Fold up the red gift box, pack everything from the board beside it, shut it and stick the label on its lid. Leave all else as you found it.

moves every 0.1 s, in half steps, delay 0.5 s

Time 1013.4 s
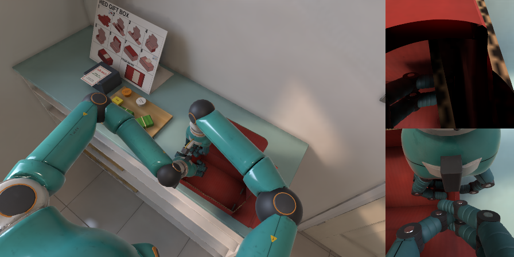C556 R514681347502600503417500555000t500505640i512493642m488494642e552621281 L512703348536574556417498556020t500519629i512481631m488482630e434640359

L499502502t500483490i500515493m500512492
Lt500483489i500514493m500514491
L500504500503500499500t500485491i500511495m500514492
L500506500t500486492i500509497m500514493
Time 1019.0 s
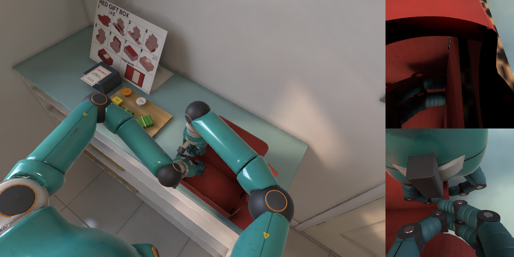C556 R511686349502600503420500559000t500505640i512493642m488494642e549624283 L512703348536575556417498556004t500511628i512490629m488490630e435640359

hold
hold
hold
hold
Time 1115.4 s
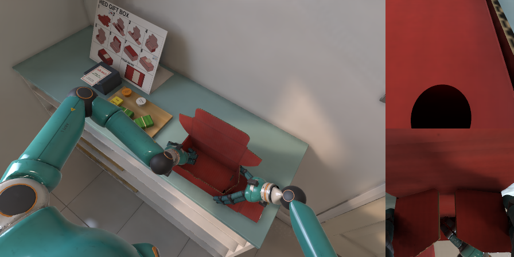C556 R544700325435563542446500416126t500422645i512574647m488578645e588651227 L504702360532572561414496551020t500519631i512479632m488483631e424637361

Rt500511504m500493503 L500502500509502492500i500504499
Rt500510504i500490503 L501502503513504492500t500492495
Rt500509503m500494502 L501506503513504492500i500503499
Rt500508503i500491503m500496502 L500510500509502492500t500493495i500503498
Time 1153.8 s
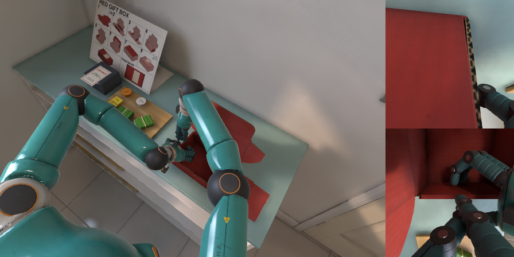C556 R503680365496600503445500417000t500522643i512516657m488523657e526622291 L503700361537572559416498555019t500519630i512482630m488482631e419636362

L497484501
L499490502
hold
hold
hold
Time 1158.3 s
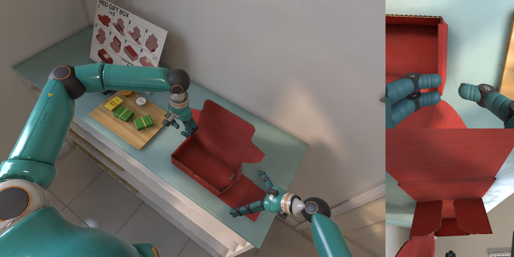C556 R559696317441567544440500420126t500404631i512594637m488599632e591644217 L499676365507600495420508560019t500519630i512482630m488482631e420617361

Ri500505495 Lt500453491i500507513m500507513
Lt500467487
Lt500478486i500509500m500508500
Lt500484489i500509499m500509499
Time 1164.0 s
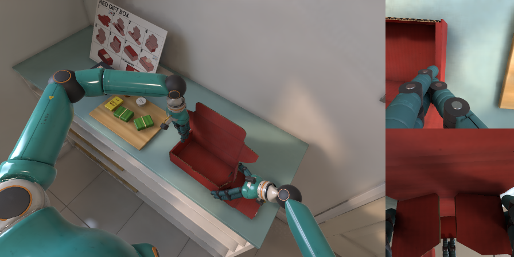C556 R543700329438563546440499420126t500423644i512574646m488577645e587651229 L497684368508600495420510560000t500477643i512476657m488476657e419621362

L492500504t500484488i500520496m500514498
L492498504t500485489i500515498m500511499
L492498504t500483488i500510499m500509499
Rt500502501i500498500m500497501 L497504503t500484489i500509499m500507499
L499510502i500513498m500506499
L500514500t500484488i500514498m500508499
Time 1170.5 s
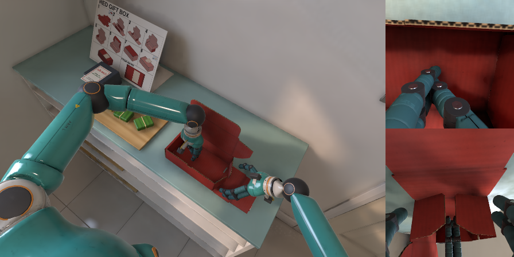C556 R548696328444572541441500420108t500437646i512562647m488562647e589643230 L509700356502600499419502559000t500478643i512480657m488477657e435629360

R474500521497500497500t500503500i500499500m500499500
R469500525494500494500t500505501i500492500m500492500
R466500527493500489500t500518499i500483499m500483499
R462500527492500487500t500529496i500477497m500477497e484476548
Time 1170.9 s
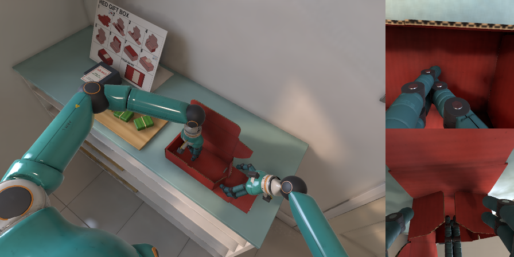C556 R547696328445573540441500420088t500444646i512549647m488549647e588643232 L509700356502600499419502559000t500478643i512480657m488477657e435629360

R460500527490498486500t500521497i500486498m500486498e481474553
R466500527491498489500t500505499i500499500m500499500e480482548
R472504522492500491500t500491502i500509502m500510502e481490540
R480504517494500492500t500486502i500511502m500513502e484490530
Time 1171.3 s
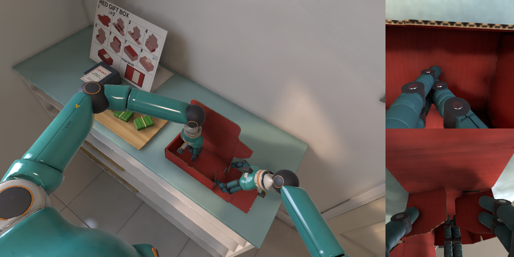C556 R542696332447576538441499420077t500451646i512545647m488545647e587642237 L509700356502600499419502559000t500478643i512480657m488477657e435629360

R487504513496500492500t500487501i500510501m500511501
R494504506497500497500t500489500i500507500m500509500
Rt500492500i500506500m500507500
R501500503t500494500
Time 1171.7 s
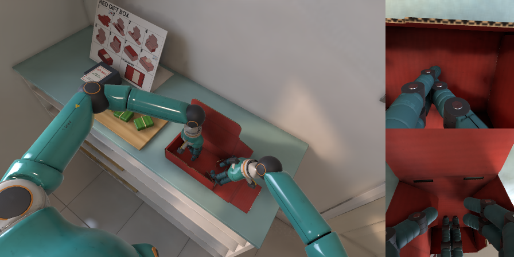C556 R535696337454583533441500419033t500475643i512526645m488525644e583637247 L509700356502600499419502559000t500478643i512480657m488477657e435629360

Rt500495500i500503500m500505500
Ri500503500
R507498498t500497500m500504500
R535484478504500506500t500497500
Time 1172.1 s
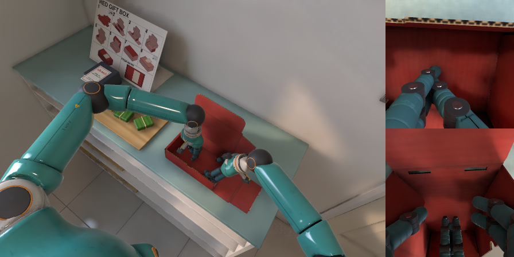C556 R531696339458586530441500419060t500461645i512538647m488537646e581636252 L509700356502600499419502559000t500478643i512480657m488477658e435629360

R567470457507500511500 Lm500508499
R581456446503500505500e536478423 L498522499503500505500m500508499
R576448447495504496500e526458441
R562450457484520493500t500501500i500502500m500502500e516450457
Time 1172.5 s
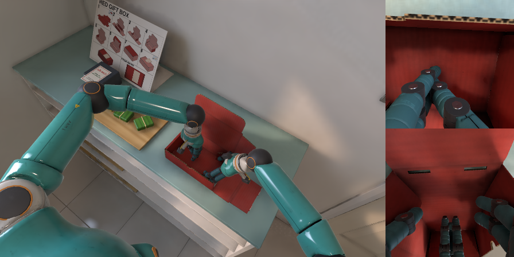C556 R531696339458586530441500419069t500456645i512542647m488541646e581636252 L509700356502600499419502559000t500478643i512480657m488477658e435629360

R547462465476538496500e509452471 L496522501
R533476477475550500500i500501500 Li500513498
R519488487474556502500 Li500512498m500508499
R511492493476556503500 Li500514498
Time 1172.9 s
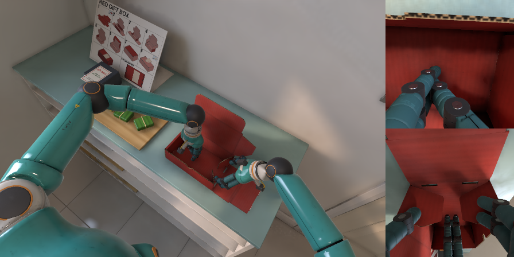C556 R543690331455583533441500419073t500453645i512543647m488543646e587634240 L509700356502600500419502559000t500478643i512480657m488478657e435629360

R510494495476556503500 Li500515497
R511494493475556505500 Li500516497
R509496492475558505500e494476511 Li500518496
R510494495476558503500e492472512 Li500518496
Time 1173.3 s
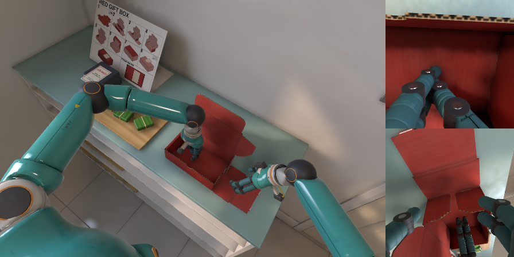C556 R553682324464588531426493433074t500454645i512545647m488545646e589624233 L509700356502600500419502559000t500478643i512480657m488477657e435629360

R510494495478556503500 Li500520496
R510494495478556503500 Li500518496
R508496494475558505500 Li500513498
R510494495475558505500
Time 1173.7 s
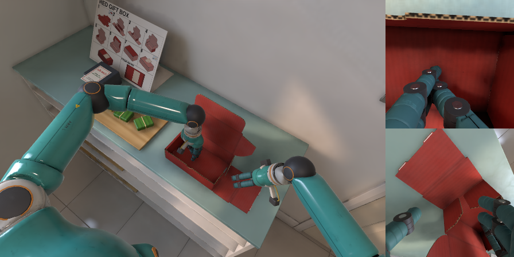C556 R556680321475593527406482472074t500454645i512545647m488545646e589620233 L509700356502600500419502559000t500478643i512480657m488477657e435629360

R510494495478552503500 Lt500484488i500512498
R507496498487532502500e494486511 Lt500485489i500513498
R502500501496512501500 Li500515497m500508499
R502502501 Lt500484489i500517496
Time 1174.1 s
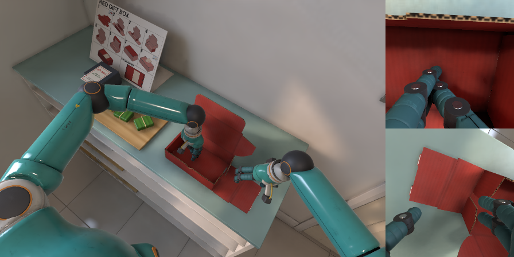C556 R558678319483597519405479523074t500454645i512545647m488545646e587615236 L509700356502600500419502559000t500478643i512481657m488478657e435629359

Li500519496
hold
Lt500485490i500520495
R501504503 Li500522495
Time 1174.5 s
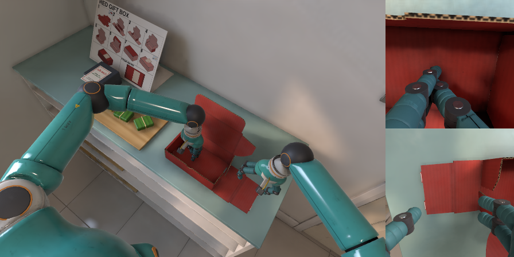C556 R560677318486598510420482557074t500454645i512545647m488545646e585612239 L509700356502600500419502559000t500478643i512480657m488477657e435629360

Lt500486490i500523494
Li500528492
R499502502 Lt500485490i500529492
Lt500483488i500519496m500507499
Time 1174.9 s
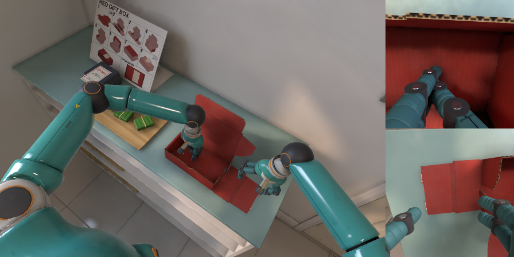C556 R560677317486598510421483558074t500454645i512545647m488545646e585612239 L509700356502600500419502559000t500478643i512481657m488478657e435629360

Lt500485489i500512498
R511518499t500507493i500492490m500491489 Lt500486490
R527546496t500512488i500488485m500487484 Lt500485490i500510498m500508499
R535566495501500503500t500512485i500489485m500488486 Li500512498
R533570496t500509490i500490492m500490493 Lt500484489i500513498
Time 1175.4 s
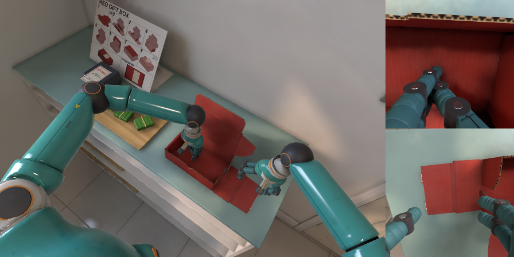C556 R560677317486598510421483558074t500454645i512545647m488545646e585612239 L509700356502600499419502559000t500478643i512482657m488479657e435629360

R524568497t500506495i500490497m500491498 Lt500486490i500514497
R517564499i500495500m500495500 Li500518496
R510556501t500503500i500495500m500496500e500522506 Li500520495
R504544501t500505500i500498500e498514506 Li500523494m500508499
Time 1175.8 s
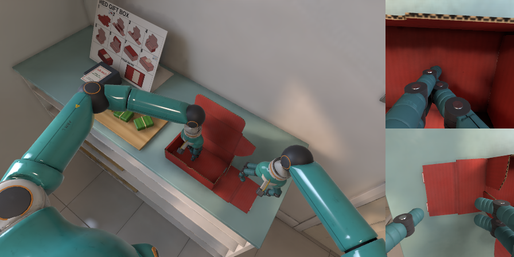C556 R561680317486599510420483558064t500458642i512539642m488539641e586614239 L509700356502600499419502559000t500478643i512481657m488478657e435629360

R501528503t500503499i500495499m500495499
R501514503t500503500i500499500m500499500 Li500513498
Rt500502499i500497499m500497499 Li500510498
Rt500501501i500501500m500501500 Li500511498
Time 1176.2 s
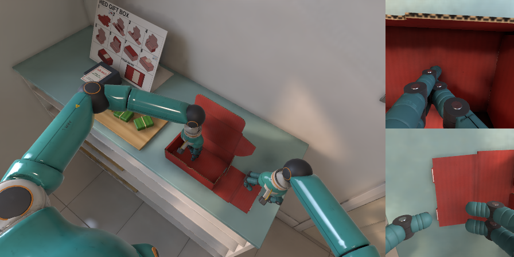C556 R568696316485598511421481558037t500471629i512525631m488525631e587622238 L509700356502600499419502559000t500478643i512481657m488478657e435629360

Li500512498
Li500515497
Li500516497
R501500503 Li500517497
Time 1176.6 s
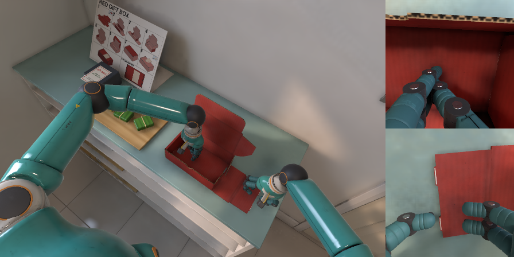C556 R568702316485598511421481558031t500475629i512522630m488522630e587625239 L509700356502600500419502559000t500478643i512481657m488479657e435629359

Li500518496
Li500516497
Li500517496
Li500519496
L497520501i500520495
L506512500504500499500t500484489i500523494
L513504498506500494500i500520495
R499512502 L513512500t500485489i500514497
R497522503 L508524501t500485490i500509498
R497524501 L504534501i500511498
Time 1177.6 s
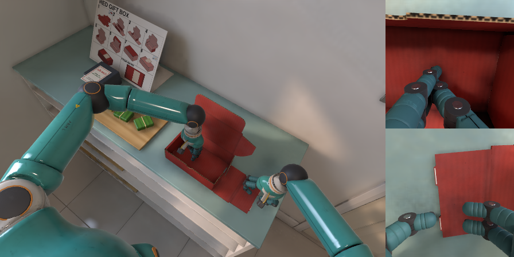C556 R568702316485598511421481558030t500476630i512522630m488522630e587624239 L509700356502600499419502559000t500478643i512481657m488478657e435629360

R499518502 L501542503t500484488i500511498
R496512507 L499544504t500485490i500512498
R490506511 Li500512498
R489502513 Lt500483488i500509498
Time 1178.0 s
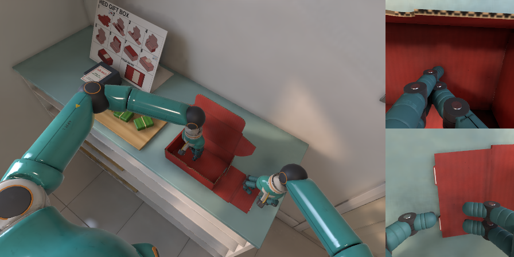C556 R568703316485598511421481558030t500476630i512522630m488522630e587625239 L511700356505600501419503559000t500478643i512484656m488478657e435629360

R489500513 Lt500485489i500511498m500507499
R491500514t500502499
R494500511t500504498 Lt500484489
R495496509500500500500t500506498 L496544505i500511498m500507499
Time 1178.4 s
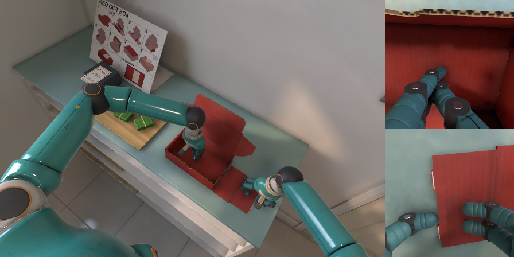C556 R567706316485598511421481558030t500476630i512522630m488522630e587627240 L512701355506600500420505559000t500479643i512487656m488478657e435630359

R495492509498500499500t500507498 Li500512497
R495486509499500497500t500508498 Lt500484489
R494480511499500497500t500509497 Li500512497
R494476513497498497500t500510497 Lt500483488i500513497
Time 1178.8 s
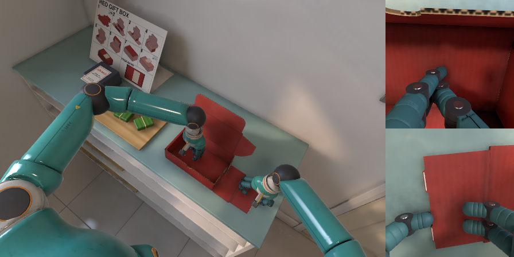C556 R566706317485598510421482558034t500472631i512522630m488522630e586627241 L512701355506600500420505559000t500479644i512488656m488479657e435630359

R489474515497498497500 Lt500484489i500513497
R486472518499500497500t500510496
R481472521499500497500t500510496e492480518 Lt500483488i500514497
R475474524t500510496e489480522 Lt500484489
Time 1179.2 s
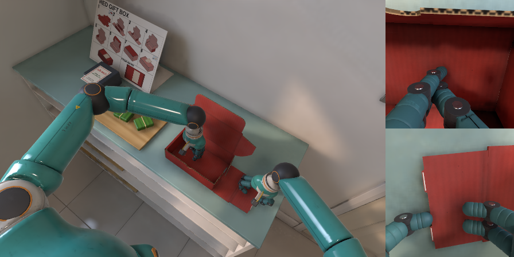C556 R565705317487599509421484559034t500471631i512522630m488522630e586626242 L512701355506600500420505559000t500479644i512488656m488479657e435630359

R472478527t500510496e489486522 Li500514496
R469482530 Lt500483488i500514496
R472494529t500506499 Lt500484489i500515496
R474496527t500502502 Li500516496
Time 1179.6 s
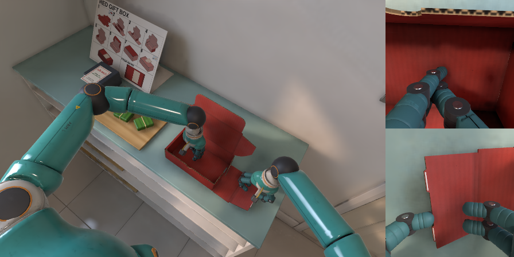C556 R565700318490599507420487559033t500473631i512522630m488522630e585623244 L512701355506600500420505559000t500479644i512489656m488479657e435630359

R482498522t500499503 Lt500483488
R506500502504500506500t500497504 Lt500484489
R533500481507500511500t500495504 Li500517496
R550512468508500513500t500494504 Lt500483488
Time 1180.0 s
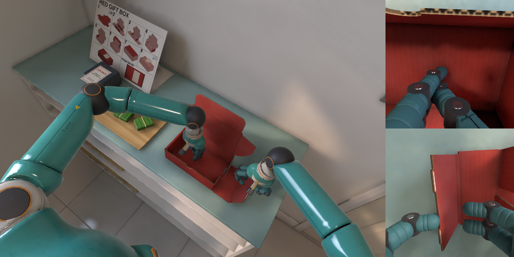C556 R560693321491599507420489559026t500480626i512522630m488522630e583619248 L512701355506600500420505559000t500479644i512488656m488479657e435631359

R556526464510500516500t500495502 Lt500484489i500518495
R550538470513500519500t500497500e526524435
R539542477515500520500e519526443 Lt500483488
R525528489510500514500e511518466 Lt500484489i500517495
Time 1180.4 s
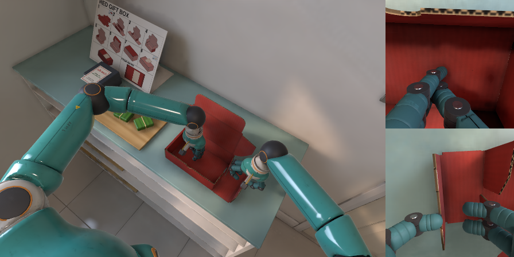C556 R556691325490599508420487559023t500483627i512522630m488522630e582619250 L512701355506600500419505559000t500479644i512488656m488479657e435631360

R511510499 Li500518495
Lt500483488i500518495
Lt500484489
hold
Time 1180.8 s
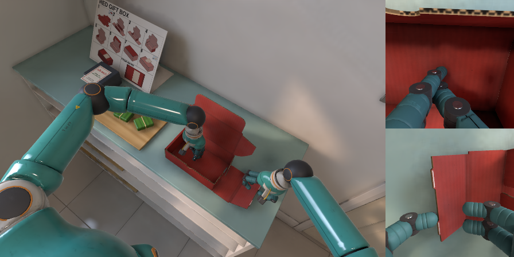C556 R566695317478596516422473557029t500477630i512522630m488522630e588623236 L512701355506600500420505559000t500479644i512488656m488479657e435631360

Lt500483488i500519494
R503506505 Lt500484489
R503508505 Li500520494
Lt500483488
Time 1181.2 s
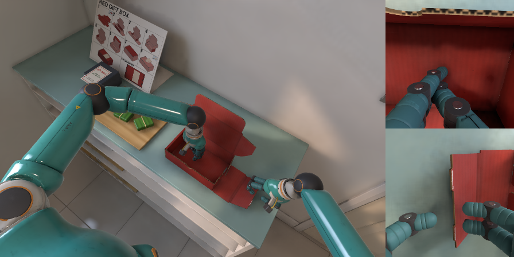C556 R569698315472594520424466555029t500476629i512522630m488522630e590626231 L512701355506600500420505559000t500479644i512489656m488479657e435631360

Lt500484489
hold
Lt500483488i500520494
R498502508503500505500t500492500i500508500m500508500 L494542506t500484489
R491500514508500513500t500487505i500517510m500517510 L494536506i500521494
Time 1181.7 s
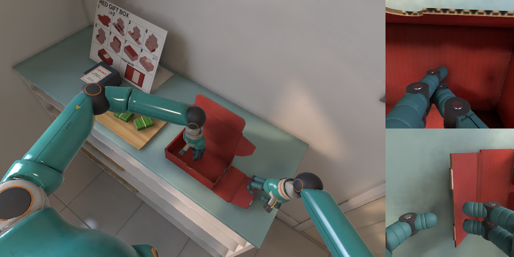C556 R569699315473594520424466556029t500476629i512522630m488522630e590626232 L512701355506600500420505559000t500479644i512489655m488479657e435631360

R486502517514500521500t500485510i500513509m500513509 L494532504t500483488
R484506516517500526500i500509507m500509507 L496526505t500484489
R482506517518500527500i500504503m500504503 L496524505i500522493
R476502522520500523500 Lt500483488
R468498527517500520500 Lt500484489i500523493
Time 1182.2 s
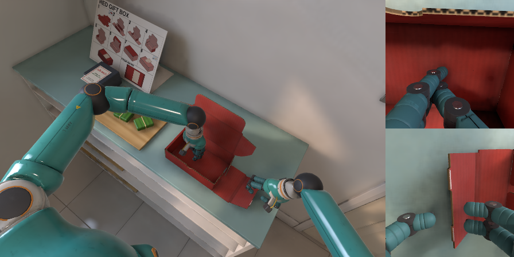C556 R568699316470593522425463555037t500473630i512526631m488526631e590626231 L512701355506600500419505559000t500479644i512489656m488479657e435631360

R458500531513500519500 Li500524493
R457500534510500516500 Lt500483488i500524492
R460502533507500511500t500499500e493512523 Lt500484489i500524492
R463496530504500508500 Li500525492
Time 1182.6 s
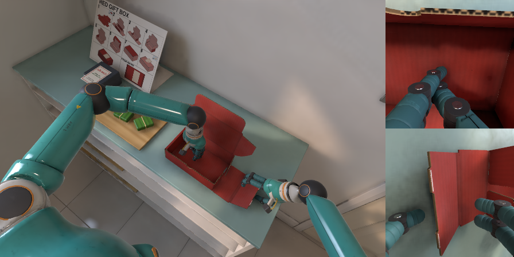C556 R564699320454582533434443549062t500460640i512539640m488539640e590632228 L512701355505600500419504559000t500479644i512488656m488479657e435630360

R469488525 Lt500483488i500525492
R474478521 Lt500484489i500525492
R482466515 Li500526491
R490458511t500503500 Lt500483488
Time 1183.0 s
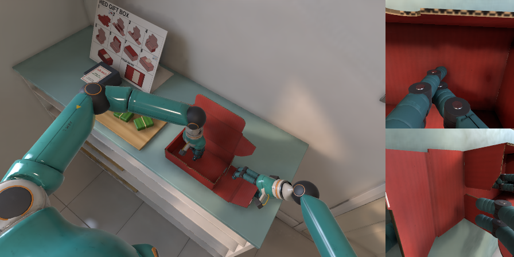C556 R555698326444573541441431543064t500459640i512540641m488540641e590638229 L512701355505600501419504559000t500479643i512488656m488479657e435630360

R492452510501500503500 Lt500484489i500527491
R492448512503500503500t500504500
R485444514503500503500e500474506 Lt500483488
R474452521503500505500t500504500e498476514 Lt500484489i500527490
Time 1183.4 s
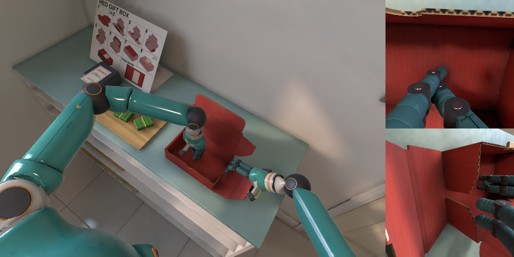C556 R549694331443571541443429542066t500457640i512540641m488540641e589638234 L512701355505600501419504559000t500479643i512488656m488479657e436630359

R463466530 Li500528490
R455482534501500504500t500503500 Lt500483488
R455496536503500505500 Lt500484489i500528490
R457508534503500505500
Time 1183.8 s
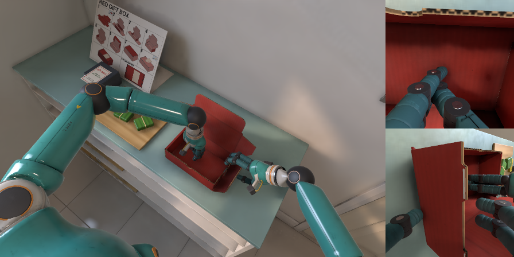C556 R546682333442569543444428541065t500458640i512540641m488540641e589634234 L512701355505600501419504559000t500479644i512489656m488479657e436630359

R463514530503500503500t500501500 Lt500483488i500529490
R472516522503500503500 Lt500484489
R482516515t500499500 Li500529489
R506500500500500500500t500498500e501492496 Lt500483488
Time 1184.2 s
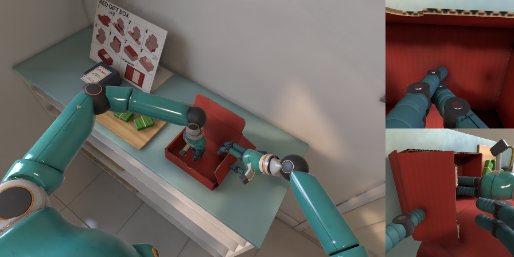C556 R539675338440567543446426540063t500460640i512540641m488540641e587630239 L512701355506600501419504559000t500479643i512489656m488479657e436630360

R539474477497500497500t500497500e512472470 Lt500484489i500530489
R562458459496500494500t500496500e520466452 Li500530489
R569462451496500494500e520470445 Lt500483488
R571472450494500494500t500497500e518476445 Lt500484489
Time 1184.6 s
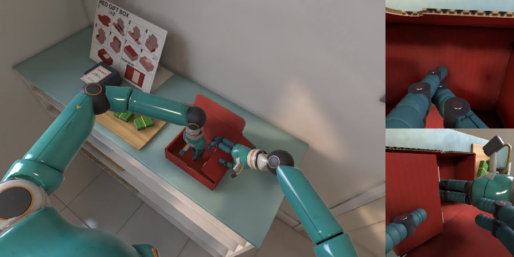C556 R530677344438565545448424538061t500462640i512540641m488540641e585633245 L512701355506600501419504559000t500479644i512489656m488479657e436630360

R578480450494500494500e515478448 Li500531488
R580500448494500494500t500500501e512490449 Lt500483488
R579516450t500501500e510500451 Lt500484489
R559522462t500501500
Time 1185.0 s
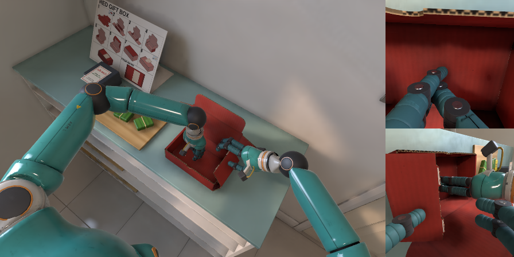C556 R539671337440567544446426540063t500460640i512540641m488540641e587628240 L512701355506600501419504559000t500479644i512489656m488479657e436630359

R528514484 Lt500483488i500531488
Lt500484489i500531488
R501502504
R501502503498500499500 Lt500483488i500532488
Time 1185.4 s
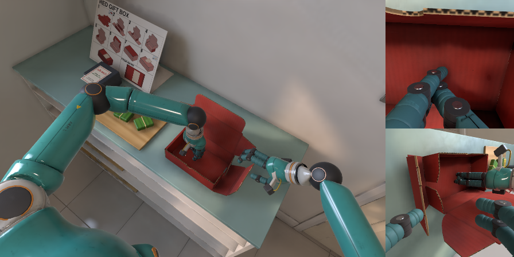C556 R556668325444572541442430542065t500458640i512540641m488540641e590624228 L512701355506600501419504559000t500479643i512489656m488479657e436630360

R501502503 Lt500484489
Li500532487
Lt500483488
Lt500484489
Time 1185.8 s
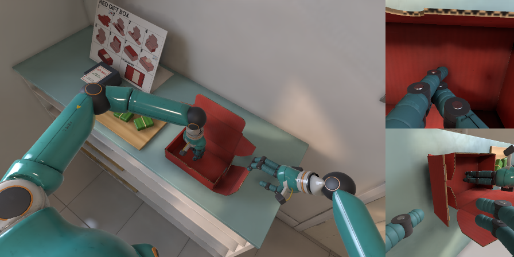C556 R561670321444572541442430542064t500459640i512540641m488540641e591625223 L512701355506600501419504559000t500479643i512490656m488479657e436630359

R499500504
Lt500483488i500533487
Lt500484489
R501502503
Lt500483488
R503508503502500501500t500502498i500496495m500496495 Lt500484489
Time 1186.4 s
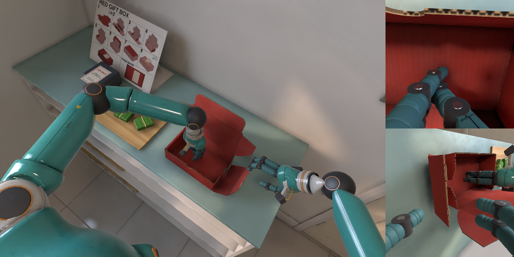C556 R562670321444572541442431543064t500459640i512540641m488540641e591625223 L512701355506600501419504559000t500479643i512490655m488479657e436630359

R509536499515500505500t500505493i500495493m500495493
R514568496526498511500i500495493m500495493 Lt500483488
R514594496522498509500i500496494m500496494e501564477 Lt500484489i500534486
R509598499511500506500t500501498i500496496m500496496e498556493
R504566501t500501498e498534499 Lt500483488
